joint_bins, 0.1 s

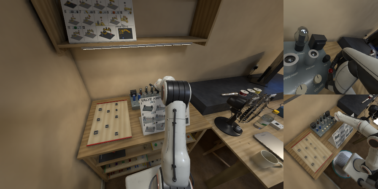R joints 19 34 88 -53 41 60, 716 -300 876, 0 0 -100, 51 -86 0, 8, tips 23 45 154, 25 86 157, 9 63 100, -14 59 88, -31 58 79. Torso joints 465. Base. Camera 25 132 1545, 77 -21 -61, -27 -96 0

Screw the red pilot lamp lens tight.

128 128 128 128 128 128 26 128 127 128 128 129 128 128 128 128 128 128 128 128 128 128 128 128 128 128
